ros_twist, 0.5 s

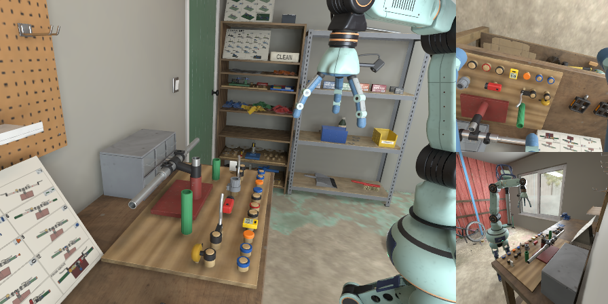R 283 302 1275, 0 0 -100, 0 100 0, 142, tips 0 -82 147, 71 41 147, -71 41 147. Base. Camera 185 1022 1410, 43 -84 -34, -88 -47 5

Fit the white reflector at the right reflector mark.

twist: {linear: {x: 0.000, y: 0.000, z: 0.000}, angular: {x: 0.00, y: 0.00, z: 0.00}}
gripper: {position: 0.142}
thumb: {thumb_x: 0.000, thumb_y: 0.000, thumb_z: 0.000}
index: {index_x: 0.000, index_y: 0.000, index_z: 0.000}
middle: {middle_x: 0.000, middle_y: 0.000, middle_z: 0.000}
cmd_vel: {linear: {x: 0.150, y: -0.151}, angular: {z: 0.155}}
